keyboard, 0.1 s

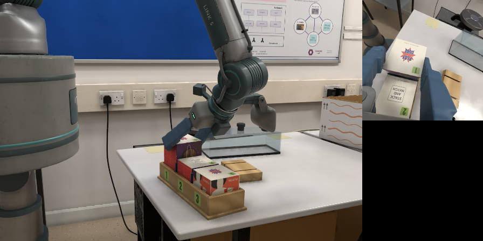R 39 212 785, -33 70 63, 89 0 47, 77. Camera 318, 0 20 98, 100 0 0

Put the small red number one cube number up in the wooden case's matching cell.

> f2 x27
